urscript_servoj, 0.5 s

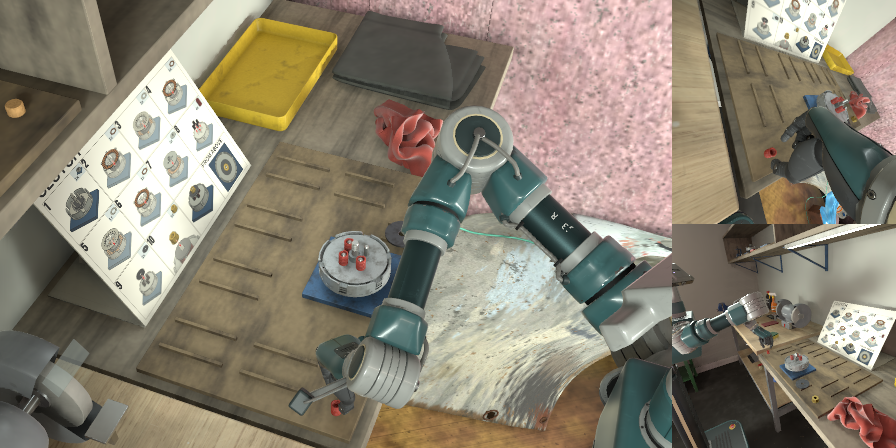R joints 112 27 -114 123 -105 96 -41, 458 -69 66, 0 0 -100, 70 -71 0, 18, tips 15 23 124, 15 70 125, 7 44 74, -10 40 66, -21 39 60. Torso joints 626. Base. Camera 246 503 1084, 24 -64 -73, -94 -35 0
servoj([1.9602, 0.4726, -1.9902, 2.1468, -1.8329, 1.6728, -0.7214])
rq_move(206)
set_thumb([0.015, 0.023, 0.124])
set_index([0.015, 0.070, 0.125])
set_middle([0.007, 0.044, 0.074])
set_ring([-0.010, 0.040, 0.066])
set_little([-0.021, 0.039, 0.060])
set_torso([0.626])
set_base([0.000, 0.000, 0.0000])

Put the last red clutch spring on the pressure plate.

servoj([1.9351, 0.4595, -2.0050, 2.1429, -1.8578, 1.6630, -0.7035])
set_middle([0.007, 0.044, 0.073])
set_ring([-0.010, 0.040, 0.065])
set_little([-0.022, 0.039, 0.059])
set_base([0.000, 0.000, -0.0003])
